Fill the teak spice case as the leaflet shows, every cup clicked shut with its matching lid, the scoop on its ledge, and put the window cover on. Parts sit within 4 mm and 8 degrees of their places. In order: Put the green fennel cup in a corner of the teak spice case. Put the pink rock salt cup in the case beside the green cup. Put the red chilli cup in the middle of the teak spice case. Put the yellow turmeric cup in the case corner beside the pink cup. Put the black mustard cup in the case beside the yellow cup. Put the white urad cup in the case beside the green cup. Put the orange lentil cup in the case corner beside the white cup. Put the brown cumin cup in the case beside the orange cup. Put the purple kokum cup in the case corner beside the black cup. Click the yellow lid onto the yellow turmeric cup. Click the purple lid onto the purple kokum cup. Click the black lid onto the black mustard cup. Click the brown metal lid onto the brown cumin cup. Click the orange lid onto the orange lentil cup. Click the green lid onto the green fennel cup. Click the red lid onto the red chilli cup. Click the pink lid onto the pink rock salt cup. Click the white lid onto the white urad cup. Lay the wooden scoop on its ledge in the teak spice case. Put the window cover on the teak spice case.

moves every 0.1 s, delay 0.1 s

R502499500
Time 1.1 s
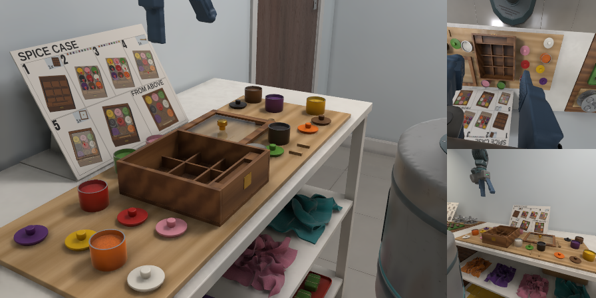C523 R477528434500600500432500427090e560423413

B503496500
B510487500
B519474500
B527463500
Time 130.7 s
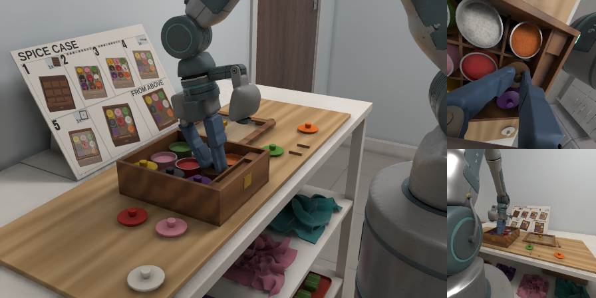C523 R499594460522597486584474452014e551467452

R503489500
hold
hold
hold
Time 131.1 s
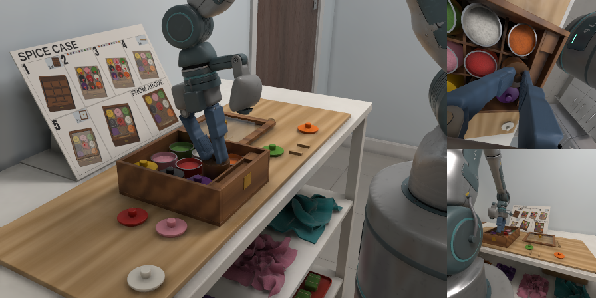C523 R499591460522597486584474452014e554465452

hold
R502508500
R502517500501500500514
R502515501501500500505
hold
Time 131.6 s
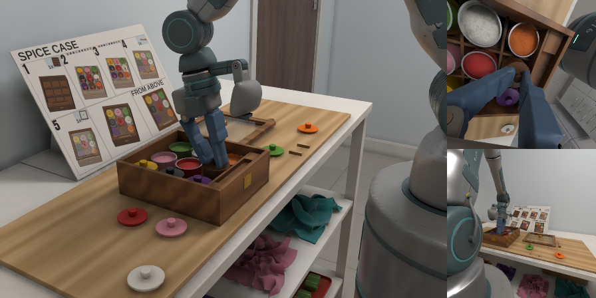C523 R499594460522597487584474452014e552466452

R501500500500500500500
R501499500
R501487500
R503474502500500500505
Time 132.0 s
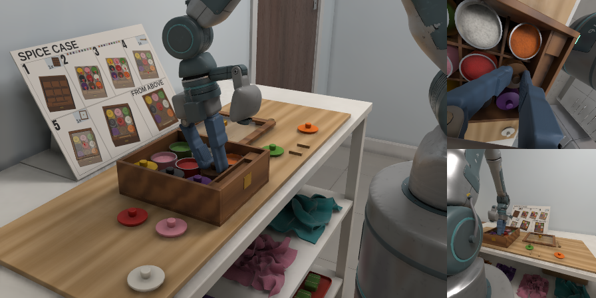C523 R499595460522597487584474452019e551467452

R511465513
R520466526
R528478539
R533491544
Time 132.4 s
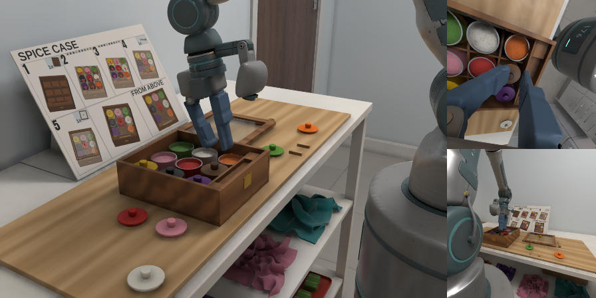C523 R503584465522597487584474452024e560462453

R535500546
R535503547
R535504547
R535504547
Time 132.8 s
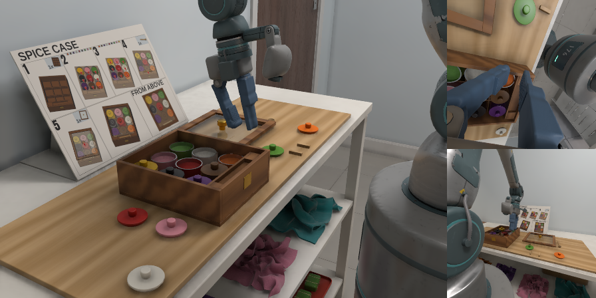C523 R516582484522597486584474452024e567460459

R536505547
R536505547501500499500
R536505546
R535505546
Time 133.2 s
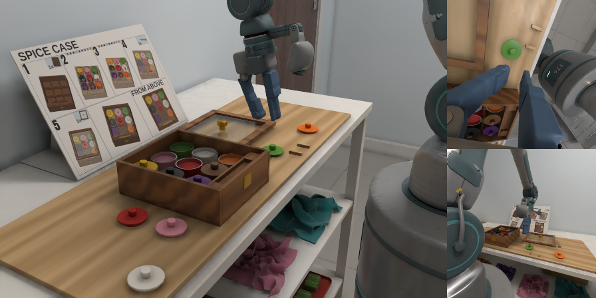C523 R530584504522597486584474452024e571460466

R535505546
R534505546
R534505546
R534507545
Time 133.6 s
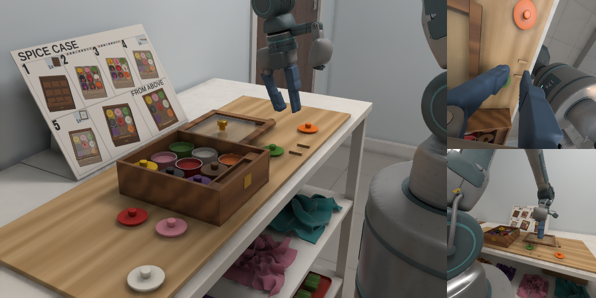C523 R544587523522597486584474452024e575462475

R532514543
R528522538
R518524525
R508520512
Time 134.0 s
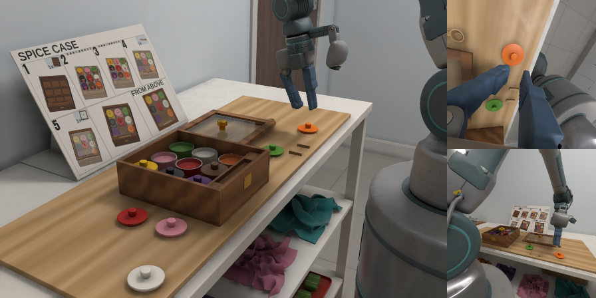C523 R557592540522596486583474452024e577467487

R502513502
R500507500
hold
R500500499
